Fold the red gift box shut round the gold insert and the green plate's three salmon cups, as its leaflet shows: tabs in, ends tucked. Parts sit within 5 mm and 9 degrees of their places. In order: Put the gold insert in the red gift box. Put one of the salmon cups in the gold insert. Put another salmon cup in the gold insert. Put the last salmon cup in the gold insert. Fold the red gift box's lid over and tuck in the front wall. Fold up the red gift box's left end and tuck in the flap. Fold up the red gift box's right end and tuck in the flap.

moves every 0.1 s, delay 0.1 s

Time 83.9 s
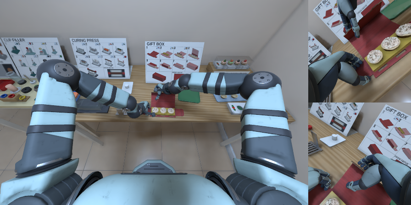C554 R503631359458590494492503600061t513503604i518575605m504576605r489577602e579556304 L490648339521598503496504400040t512487604i518435605m503435605r489434602e436547306 E500554

R500494486
R499494485r500497500
R499494484m499496500 Lm500487503
R499495482r500495500
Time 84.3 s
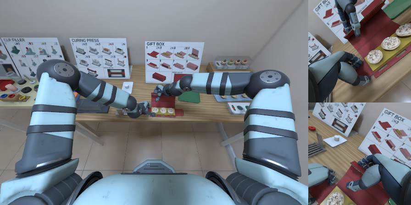C554 R503628354458590495492502600062t513503604i518575605m504578605r489580602e581552302 L490648339521598503496504400040t512487604i518435605m503435605r489434602e436547306 E500554

R499497481m499495500r500494501
R499498481r500493501
R499501487r500491501e502501499
Rm501500500r500490501e501504501
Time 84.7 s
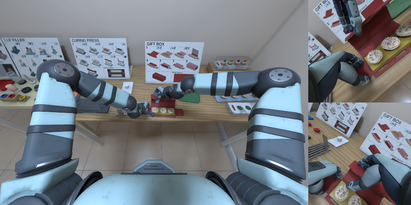C554 R503625348458591495492502600060t513503604i518575605m503574605r490581602e582550301 L490648339521598503496504400040t512487604i518435605m503434605r489434602e436547306 E500554

Rm501502500r500490501
hold
Rr500493500
hold
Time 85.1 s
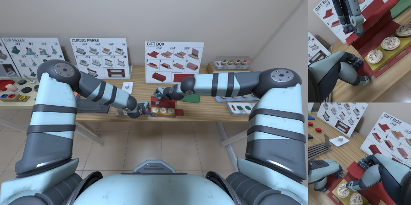C554 R503625347458591495492502600060t513503604i518575605m504575605r490575602e583551301 L490648339521598503496504400040t512487604i518435605m503434605r489434602e436548306 E500554

Lm499488503
Rr499497500
hold
R500502495r499498501
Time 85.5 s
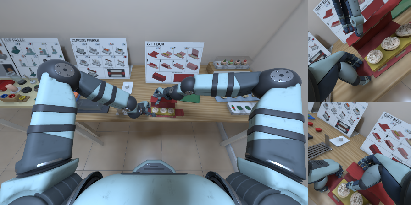C554 R503625347458591494492502600060t513503604i518575605m504576605r490573602e583551301 L490648339521598503496504400040t512487604i518435605m503434605r489434602e436548306 E500554

R499502487r499499501
R499502482499499500500
R499501480r499498500
R499501480499498500500r499499500 Lm500488503
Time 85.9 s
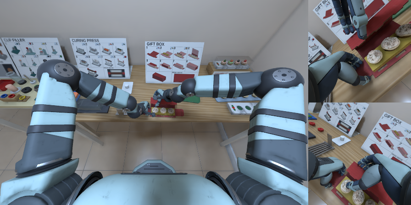C554 R502625342458590494491503600060t513503604i518575605m504576605r489575603e583550300 L490648339521598503496504400040t512487604i518435605m503434605r489434602e436548306 E500554

R500502481r500501500
R500504482500498500500r501502500
R501505482500497500500r501502500
R501506482499496500500
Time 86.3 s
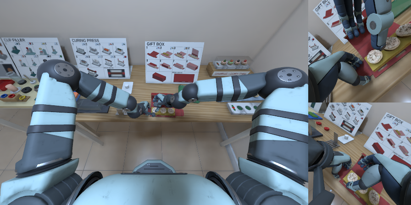C554 R502626334458591493489503599060t513503604i518575605m504576605r489574603e585549300 L490648339521598503496504400040t512487604i518435605m503434605r489434602e436548306 E500554

R501508482499496500500 Lm500488503
R500507486500497500500
R499503493
hold
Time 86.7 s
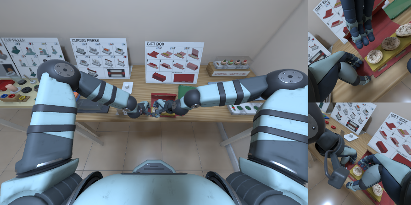C554 R503629326459590490483503599060t513503604i518575605m504576605r490575603e586551299 L490648339521598503496504400040t512487604i518435605m503434605r489434602e436548306 E500554

R500500500
hold
R500494506500501500500
R499482516500504500500e497491498
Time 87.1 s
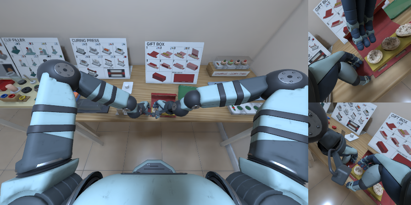C554 R503628327458590490484503599060t513503604i518575605m504576605r490575603e586550299 L490648339521598503496504400040t512487604i518435605m503434605r489434602e436548306 E500554

R499476528500505500500e495489498
R500481538500505500500e494493500
R501490544500503500500e493500503
R502498544500502500500e492506506
